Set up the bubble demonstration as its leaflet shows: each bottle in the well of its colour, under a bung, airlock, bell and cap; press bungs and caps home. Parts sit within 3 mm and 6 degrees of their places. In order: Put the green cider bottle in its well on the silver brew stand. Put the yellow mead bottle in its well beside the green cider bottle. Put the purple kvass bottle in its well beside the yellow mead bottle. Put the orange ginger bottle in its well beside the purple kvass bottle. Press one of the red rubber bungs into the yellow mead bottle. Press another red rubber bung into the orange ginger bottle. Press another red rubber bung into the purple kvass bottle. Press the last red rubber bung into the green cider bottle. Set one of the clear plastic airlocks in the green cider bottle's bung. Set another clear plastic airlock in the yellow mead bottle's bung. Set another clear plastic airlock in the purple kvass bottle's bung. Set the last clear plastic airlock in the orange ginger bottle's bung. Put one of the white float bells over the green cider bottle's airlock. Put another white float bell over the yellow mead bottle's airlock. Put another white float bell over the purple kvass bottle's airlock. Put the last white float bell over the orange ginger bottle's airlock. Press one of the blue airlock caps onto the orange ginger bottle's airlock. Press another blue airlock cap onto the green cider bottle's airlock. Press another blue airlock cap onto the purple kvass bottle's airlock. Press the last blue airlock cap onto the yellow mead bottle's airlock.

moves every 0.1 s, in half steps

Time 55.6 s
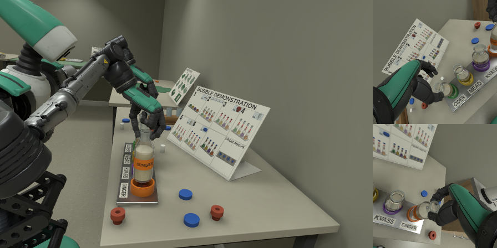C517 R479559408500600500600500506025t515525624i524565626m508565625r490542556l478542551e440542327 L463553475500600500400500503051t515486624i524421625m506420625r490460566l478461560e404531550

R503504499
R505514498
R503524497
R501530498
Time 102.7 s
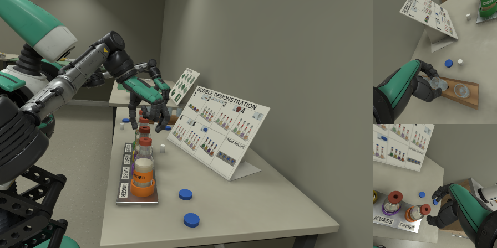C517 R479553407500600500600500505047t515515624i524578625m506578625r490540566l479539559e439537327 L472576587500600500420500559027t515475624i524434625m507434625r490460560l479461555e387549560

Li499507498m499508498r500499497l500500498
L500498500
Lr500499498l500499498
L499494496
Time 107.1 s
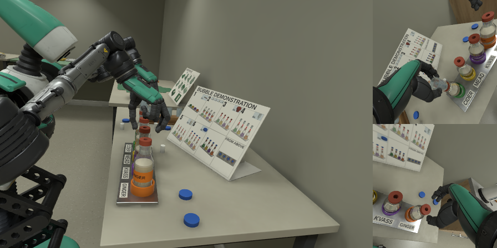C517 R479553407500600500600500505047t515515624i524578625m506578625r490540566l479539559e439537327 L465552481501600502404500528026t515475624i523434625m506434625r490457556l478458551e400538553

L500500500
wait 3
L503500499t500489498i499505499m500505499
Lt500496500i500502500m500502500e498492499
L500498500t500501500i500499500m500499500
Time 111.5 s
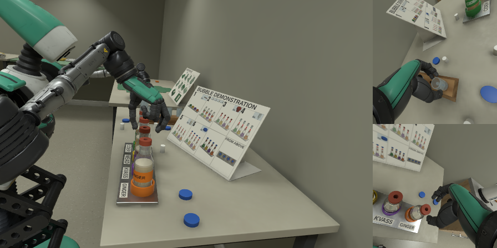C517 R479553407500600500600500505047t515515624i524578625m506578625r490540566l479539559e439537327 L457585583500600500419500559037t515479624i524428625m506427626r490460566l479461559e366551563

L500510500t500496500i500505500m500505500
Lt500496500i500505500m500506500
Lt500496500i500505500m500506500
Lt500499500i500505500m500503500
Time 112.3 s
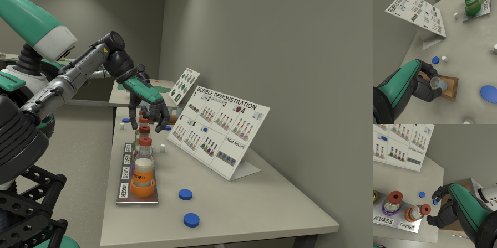C517 R479553407500600500600500505047t515515624i524578625m506578625r490540566l479539559e439537327 L457586583500600500419500559027t515475624i524434625m506433625r490460564l479461558e366551563

L500496500m500511496r500500497l501499497
L500486500r500500497
L500470500r500500497l500500498
L502452501r500500497l500500498e510486501
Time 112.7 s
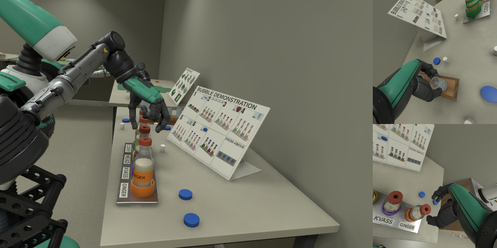C517 R479553407500600500600500505047t515515624i524578625m506578625r490540566l479539559e439537327 L457582583500600500419500559026t515474624i525434625m507434625r490460560l479460554e366551563

L502444501
L500460500r500499497l500499498
hold
hold
L500498500
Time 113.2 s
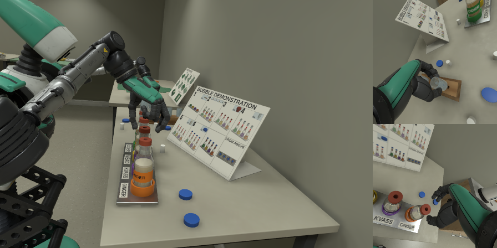C517 R479553407500600500600500505047t515515624i524578625m506578625r490540566l479539559e439538327 L457575583500600501419500559026t515474624i525434625m507434625r490459557l478459552e368549563

L501494496r500499499l500499499
L504474476
L508452452
L513442426500498500500i498510497r499499499
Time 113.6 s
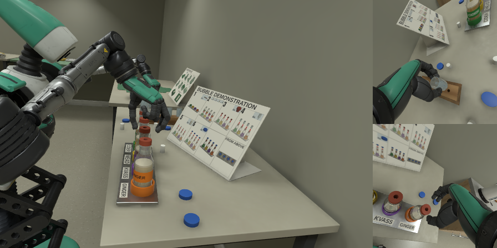C517 R479553407500600500600500505047t515515624i524578625m506578625r490540566l479539559e439538327 L457572580500600500419500559026t515474624i525434625m507434625r490458556l478458551e368548563

L518448407500496500500
L521456397500496500500
L524462396500496500500
L526466397498496499500
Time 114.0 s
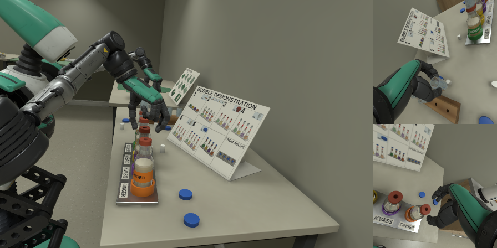C517 R479553407500600500600500505047t515515624i524578625m506578625r490540566l479539559e439538327 L462561559500600501418499557026t515475624i524434625m507434625r489457556l478458551e368547563

L529468398498496499500
L531468399498496499500
L531466399500496500500
L530466396500496500500e547484493
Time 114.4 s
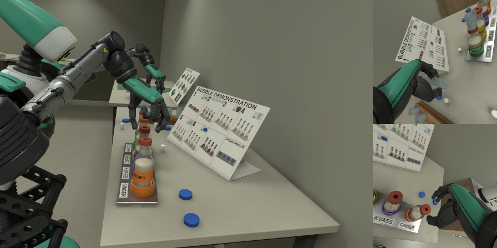C517 R479553407500600500600500505047t515515624i524578625m506578625r490540566l479539559e439538327 L467556541500600501416500555026t515475624i524434625m507434625r489457556l478458551e376546562

L531468394500496500500
L531466394498496499500
L528466395498496499500
L524464396500496500500
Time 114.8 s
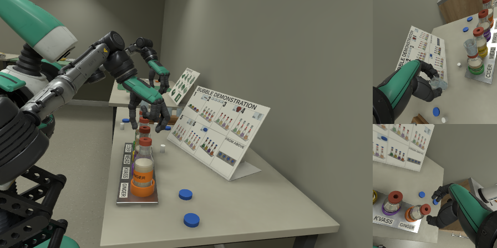C517 R479553407500600500600500505047t515515624i524578625m506578625r490540566l479539559e439537327 L473548516500600500415500552026t515475624i524434625m507434625r489457556l478458551e388542559

L518462394500496500500e562470473
L515462391499496497500e559468470
L511464391499496497500e556468467
L504466393500496500500e556466462
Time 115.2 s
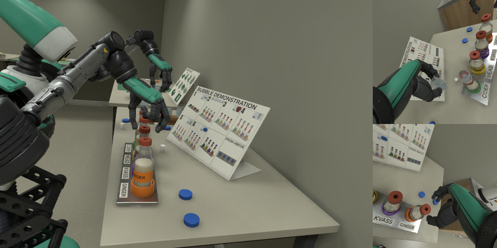C517 R479553407500600500600500505047t515515624i524578625m506578625r490540566l479539559e439537327 L476541494500600500413500549026t515475624i524434625m507434625r489457556l478458551e401536553

L497466395500496500500
L492470391500496500500
L490474390498496499500
L481492392498496499500
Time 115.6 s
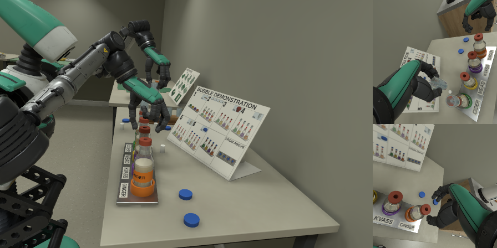C517 R479553407500600500600500505047t515515624i524578625m506578625r490540566l479539559e439537327 L475534472500600500412500547026t515475624i524434625m507434625r489457556l478458551e411529543

L475514402500496500500e530478464
L478536431
L485548463
L494538487498500499500
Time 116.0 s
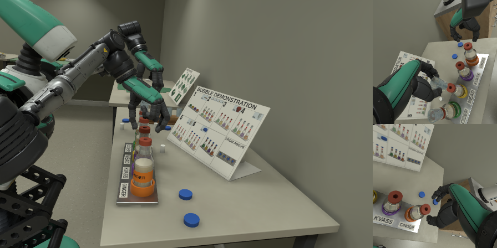C517 R479553407500600500600500505047t515515624i524578625m506578625r490540566l479539559e439537327 L471540457500600501411499545026t515475624i524434625m507434625r489457556l478458551e416527538

R499500502 L496518499
hold
hold
Lt503479494m499510497r500499500
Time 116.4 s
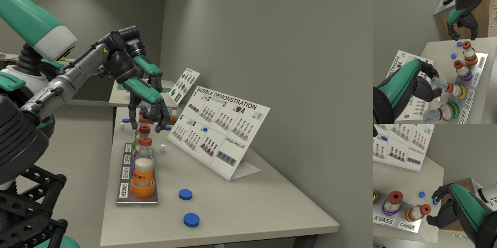C517 R479553407500600500600500505047t515515624i524578625m506578625r490540566l479539559e439537327 L470543457500600500411500545026t515475624i524434625m507434625r489457556l478458551e416529539

hold
hold
hold
L497502501
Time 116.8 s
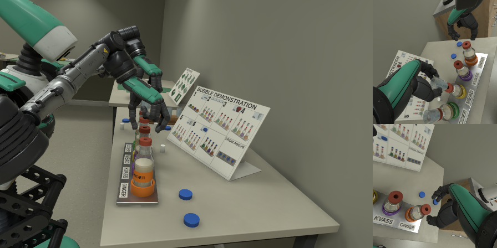C517 R479553407500600500600500505047t515515624i524578625m506578625r490540566l479539559e439537327 L470543457500600500411500545026t516474624i524434625m506434625r490457556l478458551e416529539

L497506501
L497510501
L500516500
L500520500
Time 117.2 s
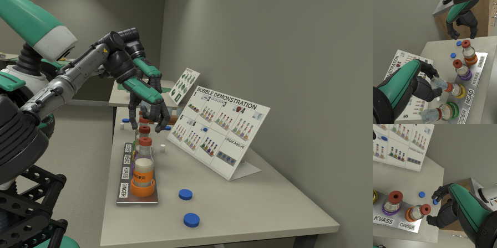C517 R479553407500600500600500505047t515515624i524578625m506578625r490540566l479539559e439537327 L470545457500600500411500545026t516474624i524434625m506434625r490457556l478458551e415530540

L500522500
L500522500502500501500
L501522498
L501522498
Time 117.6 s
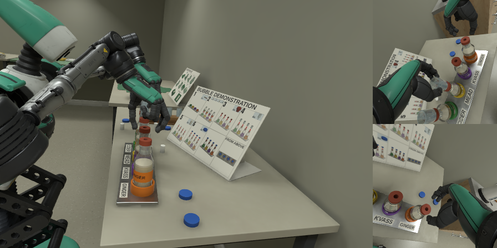C517 R479553407500600500600500505047t515515624i524578625m506578625r490540566l479539559e439537327 L470549457500600501411499545026t516474624i524434625m506434625r490457556l478458551e416532540

L500518500
L500510500
Lt501479494
hold
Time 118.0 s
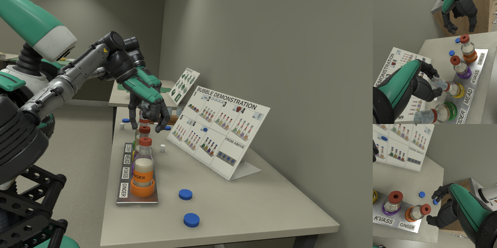C517 R479553407500600500600500505047t515515624i524578625m506578625r490540566l479539559e439537327 L470552457500600501411499545026t516474624i524434625m506434625r490457556l478458551e416533541

hold
R507486475 Lt500489498i499505499m500505499
R512474447 Lt501500500i500500501m500501500
R517474415 L498498499t500501500i500499500m500499500
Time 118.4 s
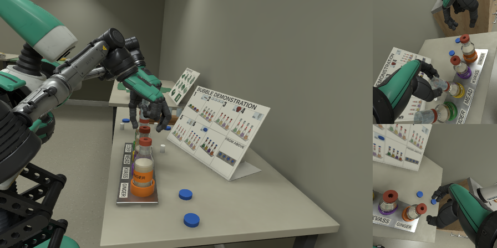C517 R480550402500600500600500505047t515515624i524578625m506578625r490540566l479539559e436538325 L470552457500600501411499545027t516476624i524433625m506433626r490457556l478458551e416533541

R519482398500502500500 Lt500501500i500498500m500498500
R522488389 Lt500501500m500498500
R522492389 L500494500t500502500i500497500m500497500
R521496391500502500500 L499468504500498500500t500508500i500492500m500491500r500502503l500501503
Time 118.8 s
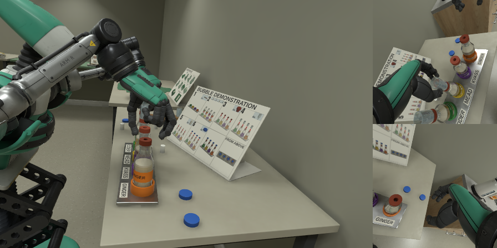C517 R484548383500600500600500504047t515515624i524578625m506578625r490540566l479539559e421543315 L470552457500600501411499545031t516477624i524431625m506431626r490457556l478458551e416533541

R521504393 L498442512500496500500t499507500i500492500r500501503e492470497
R517516410 L501436545500486500500r500502506l501502506
R511528434 L508450581500472500500i499498500r500500504l501501503
R506524466 L512476606500464500500m501499499r500500502l500500503
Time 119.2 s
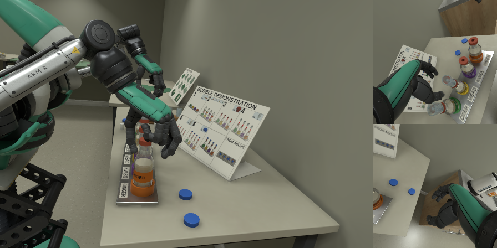C517 R488551362500600501600500503047t515515624i524578625m506578625r490540566l479539559e409546311 L471541465499600501407499536047t515484624i524423625m506423626r490459562l478460556e412528542

R502512488 L511502614500462500500r500500502l500500502
L513524615500462500500i500499500e447518543
L513530613500460500500r500500502e444520540
L511530614500460500500r500500502l501500501e448518533
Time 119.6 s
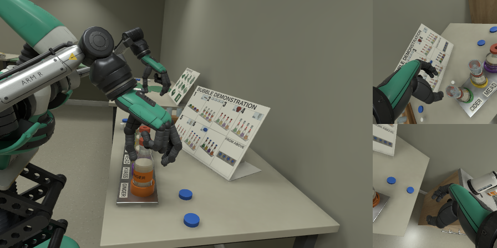C517 R488552360500600500600500503047t515515624i524578625m506578625r490540566l479539559e407547311 L473543486499600500401500513047t515485624i524422625m507422625r490459564l478460558e401532551

L506528615502462501500
L508530615502462501500r500501501
L511530614502462501500r500501501l500501501
L512530617503460499500
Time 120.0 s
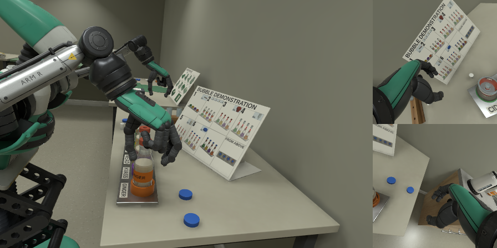C517 R488552360500600500600500503047t515515624i524578625m506578625r490540566l479539559e407547311 L476550512499600500402499482048t515485624i524422625m507422625r490460566l479461559e392537557

L512528617501460498500
L511530618500462500500e468514512
L514532617502462501500e476510508
L515530615503462499500e481508506
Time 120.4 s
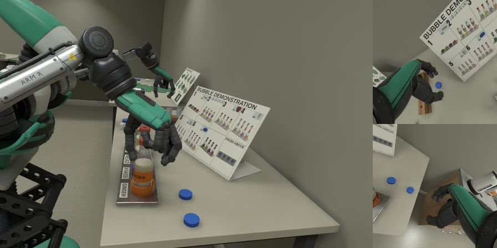C517 R488552360500600500600500503047t515515624i524578625m506578625r490540566l479539559e407547311 L479556536499600500410499455048t515485624i524422625m507422625r490460566l478461560e385540560

Re504504499 L516528612503460499500
L513528613500460500500
L512532612500462500500
L511530614503462499500
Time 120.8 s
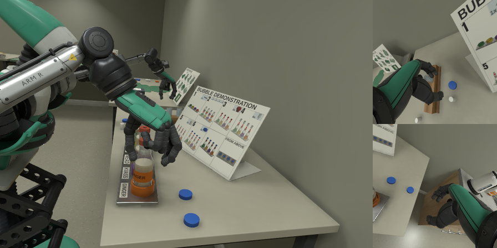C517 R488552360500600500600500503047t515515624i524578625m506578625r490540566l479539559e407547311 L482562559499600499426499433048t515485624i524422625m507422625r490460566l478461560e385542560

L512532612503462499500e510502497
L512534610503462499500
L510540603503464499500
L508552581502470501500
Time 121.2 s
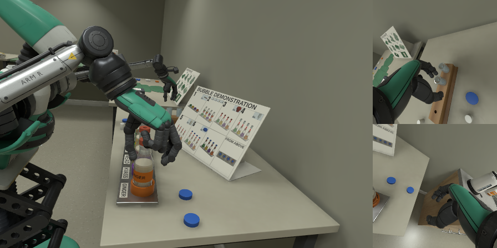C517 R488552360500600500600500503047t515515624i524578625m506578625r490540566l479539559e407547311 L484570582499600500446499416048t515485624i524422625m507422625r490460566l478461560e388543559

L507554558501478498500
L505538529501488498500
L502516511
hold
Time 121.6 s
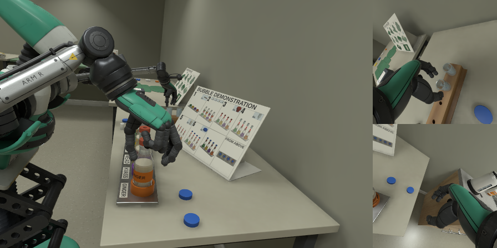C517 R488552360500600500600500503047t515515624i524578625m506578625r490540566l479539559e407547311 L485578590500600499456499410048t515485624i524422625m507422625r490460566l478461560e390545559

hold
hold
hold
L500516500
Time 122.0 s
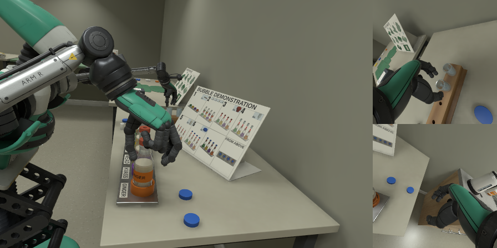C517 R488552360500600500600500503047t515515624i524578625m506578625r490540566l479539559e407547311 L485578590500600500455500410048t515485624i524422625m507422625r490460566l478461560e390545559

L500532500t500497500i500503500m500502500
L500540500t500495500i500505500m500504500
L498534499t500495500i500505500m500504500
L498520499t500495500i500505500m500504500
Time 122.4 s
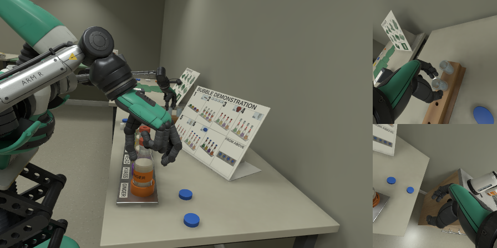C517 R488552360500600500600500503047t515515624i524578625m506578625r490540566l479539559e407547311 L485584590500600500455500410041t515481624i524426625m507425625r490460566l478461560e389547559

L500508500t500496500i500505500m500504500
Lt500496500i500505500m500504500
Lt500496500i500505500m500504500
Lt500495500i500505500m500504501
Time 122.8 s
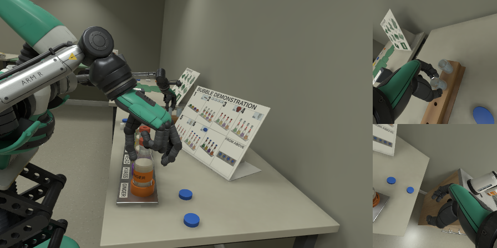C517 R488552360500600500600500503047t515515624i524578625m506578625r490540566l479539559e407547311 L485586590500600500455500410030t515476625i524432626m507430625r490460566l478461560e389548559

Lt500501500i500500499m500504501
Lt500501500i500499500m500502500
Lt501490498i499505499m500503498r500500499l501500499
Lt501482495i499509498m499505497r500500497l501500497
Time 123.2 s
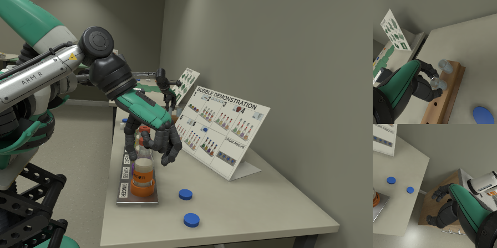C517 R488552360500600500600500503047t515515624i524578625m506578625r490540566l479539559e407547311 L485586590500600500455500410028t515476625i524433625m507433625r490460565l479461559e389548559

L498498499t501487498i499506499m500503499
L498486499t501487497i499507498m500505498r500500497l501500497
L500468500t501486497i499509498m500506498r500500497l501499497
L500450500t501485496m500507498e505478498
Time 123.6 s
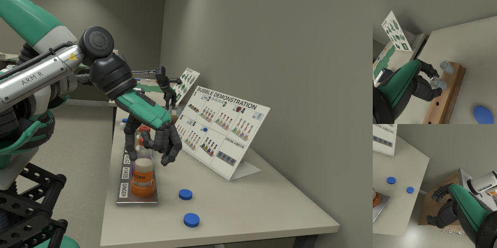C517 R488552360500600500600500503047t515515624i524578625m506578625r490540566l479539559e407547311 L485583590500600500455500410027t515474624i524433625m506433625r490460562l479461555e390547559

L497442501r500500497l500500498
L497458501l500500498
Lr500499497l500500498
L500498500
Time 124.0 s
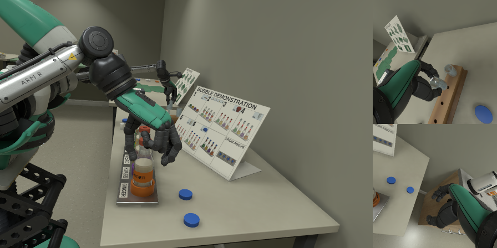C517 R488552360500600500600500503047t515515624i524578625m506578625r490540566l479539559e407547311 L485575590500600500455500411026t515474624i524433626m507433625r490460559l479460553e390544558

hold
L499494496r500499499l500499499
L504476476500504500500
L512456449500510500500
L516450419500516500500r499499499l500499499
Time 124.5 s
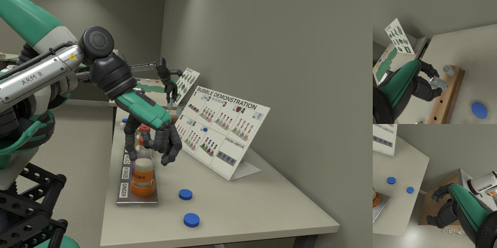C517 R488552360500600500600500503047t515515624i524578625m506578625r490540566l479539559e407547311 L486571585500600500453500412026t515474624i524433626m507433625r490459557l478459551e391543558

L516458400500520500500
L515466391500520500500
L514472388499520502500t502483495i498510497m499508497r500499499e511486493
L512474388499522502500t502481495i498511497m499509497e513484492
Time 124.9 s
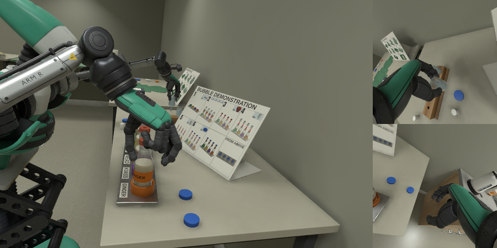C517 R488552360500600500600500503047t515515624i524578625m506578625r490540566l479539559e407547311 L489563564500600500441500419026t515474624i524433626m506433625r490458556l478458551e393541557

L510476387499522502500t502479493i498513496m499510496e519484490
L506474386500522500500
L504474387500522500500t502479494
L504472387498520499500
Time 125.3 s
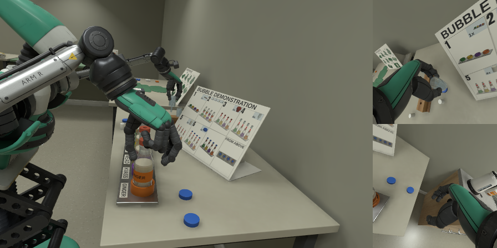C517 R488552360500600500600500503047t515515624i524578625m506578625r490540566l479539559e407547311 L490559544500600501430501428026t515474624i524434625m506433625r490457556l478458551e398538555

L507470388497520501500
L505470389499522502500e536476475
L499470389500522500500
L495470388500522500500
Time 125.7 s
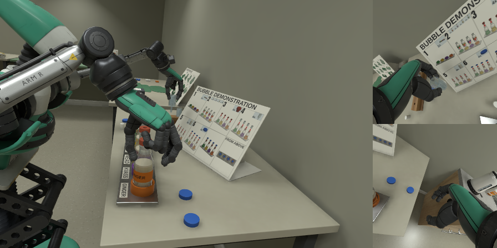C517 R488552360500600500600500503047t515515624i524578625m506578625r490540566l479539559e407547311 L490552518500600501419500441026t515474624i524434625m506433625r490457556l478458551e405534550

L493472387498522499500
L490472389498522499500
L488472390499520502500e537472460
L486470389499520502500
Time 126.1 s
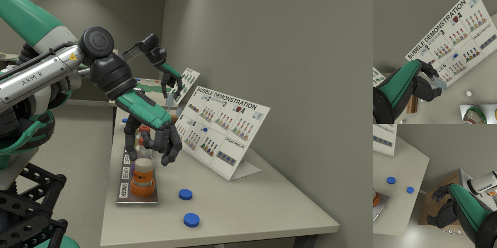C517 R488552360500600500600500503047t515515624i524578625m506578625r490540566l479539559e407547311 L488547495500600500411500454026t515474624i524434625m505433625r490457556l478458551e413530542

L484472388500522500500
L483476392500522500500
L484476395500522500500
L480474393498520499500e529474449
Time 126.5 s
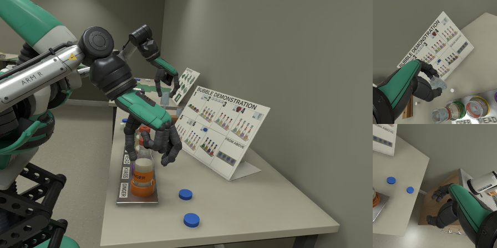C517 R488552360500600500600500503047t515515624i524578625m506578625r490540566l479539559e407547311 L485542473500600501405500468026t515474624i524434625m505433625r490457556l478458551e420525532

L476474388498520499500e526470443
L472472386498522499500
L472476386500522500500
L471486390500522500500e521476433
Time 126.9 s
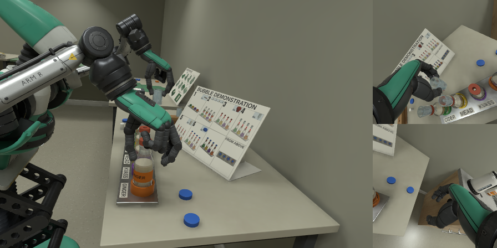C517 R488552360500600500600500503047t515515624i524578625m506578625r490540566l479539559e407547311 L479536450500600501402500482026t515474624i524434625m505433625r490457556l478458551e426520519

L471500396500520500500e507466443
L477522422498516499500e495466466
L486538450498510499500e494476481
L495534479
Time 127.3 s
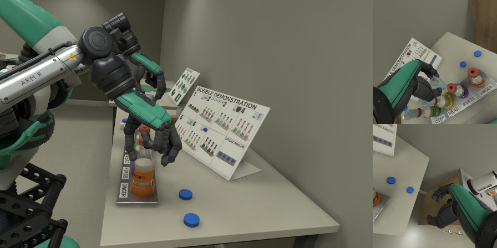C517 R488552360500600500600500503047t515515624i524578625m506578625r490540566l479539559e407547311 L474540433500600501400500493026t515474624i524434625m505433625r490457556l478458551e426514511

L500516494
Lt501479494m501508497
hold
hold
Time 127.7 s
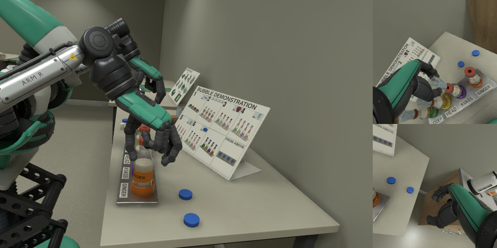C517 R488552360500600500600500503047t515515624i524578625m506578625r490540566l479539559e407547311 L475542432500600500400500494026t515474624i524434625m506433625r490457556l478458551e426514510

L497504503496500501500t501482495i498511497m500507498
L495510502491500501500t501485496i498509497m500505498
L497512503
L497514501m500506498
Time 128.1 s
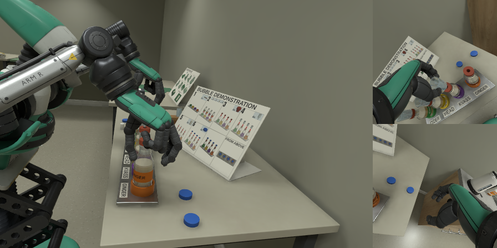C517 R488552360500600500600500503047t515515624i524578625m506578625r490540566l479539559e407547311 L474544432500600496400499494026t514474624i524434625m507433625r490457556l478458551e426516513

L500518500
L501522498
L502522501
L499522502
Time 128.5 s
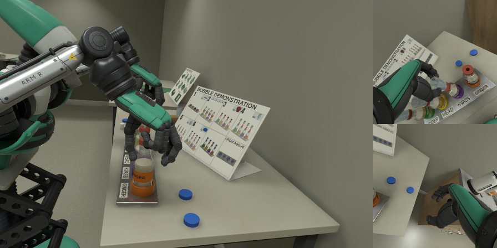C517 R488552360500600500600500503047t515515624i524578625m506578625r490540566l479539559e407547311 L474548432500600496400499494026t514474624i524434625m507433625r490457556l478458551e427517513

L499522502t502485496
L499522497
L501516498
L500510500
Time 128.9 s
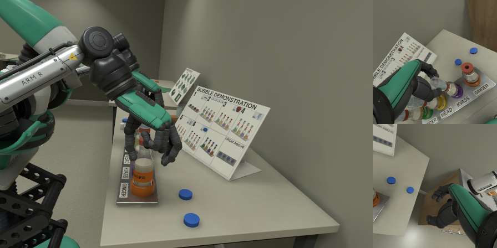C517 R488552360500600500600500503047t515515624i524578625m506578625r490540566l479539559e407547311 L474552432500600497400499494026t514474624i524434625m507433625r490457556l478458551e428519514

hold
L498504499t503484496i498510497
Lt503482495i498511497m500507497
Lt503480495i498512497m499508498
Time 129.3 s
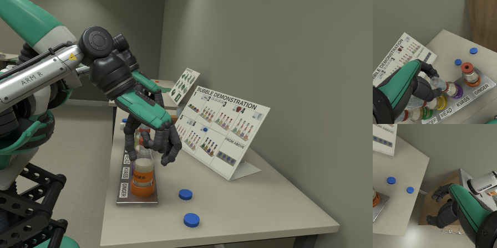C517 R488552360500600500600500503047t515515624i524578625m506578625r490540566l479539559e407547311 L474553432500600496400500494026t515474624i523434625m507433624r490457556l478458551e428519514

Lt502484496i499510498m500507498
L499502502t501495499i500503499m500502499
L497502501t500501500i500499500m500499500
Lt500501500i499498500m500498500
L498500499t500502500i499498500m500498500
